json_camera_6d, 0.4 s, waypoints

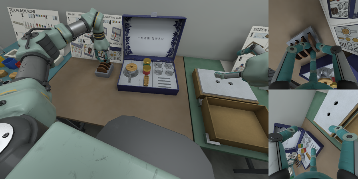R 376 -77 395, 16 -22 96, -16 96 25, 95, tips 0 -56 147, 49 28 147, -48 28 147. L -193 -195 705, -1 63 77, 21 -76 62, 18, tips 0 17 147, 15 -9 147, -15 -9 147. Base. Head 22 52. Camera 515, 0 -61 -80
{"right": {"position": [0.376, -0.077, 0.395], "rotation": [0.974, 0.193, -0.120, -0.159, 0.955, 0.250], "gripper": 0.095, "thumb": [0.000, -0.056, 0.147], "index": [0.049, 0.028, 0.147], "middle": [-0.048, 0.028, 0.147]}, "left": {"position": [-0.193, -0.195, 0.705], "rotation": [-0.977, -0.167, 0.129, 0.211, -0.757, 0.619], "gripper": 0.018, "thumb": [0.000, 0.017, 0.147], "index": [0.015, -0.009, 0.147], "middle": [-0.015, -0.009, 0.147]}, "base": [0.000, 0.000, 0.000], "head": [0.380, 0.915]}

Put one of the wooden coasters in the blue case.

{"right": {"position": [0.376, -0.077, 0.395], "rotation": [0.974, 0.193, -0.120, -0.159, 0.955, 0.250], "gripper": 0.096, "thumb": [0.000, -0.056, 0.147], "index": [0.048, 0.028, 0.147], "middle": [-0.048, 0.028, 0.147]}, "left": {"position": [-0.193, -0.195, 0.705], "rotation": [-0.978, -0.167, 0.128, 0.211, -0.757, 0.619], "gripper": 0.007, "thumb": [0.000, 0.015, 0.146], "index": [0.008, -0.005, 0.147], "middle": [-0.010, -0.006, 0.147]}, "base": [0.000, 0.000, 0.000], "head": [0.382, 0.914]}
